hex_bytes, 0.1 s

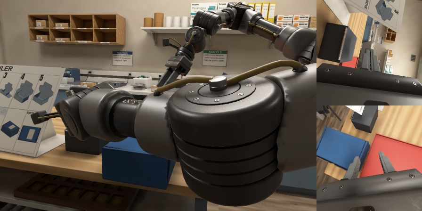R 20 86 777, -55 81 -20, -34 0 94, 50. L -226 139 606, -35 16 92, 2 -98 18, 0. Base. Camera 298, 1 20 98, 100 -4 0

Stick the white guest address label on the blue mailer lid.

8008008008008008008B7800800800800800800FEE7FA800800
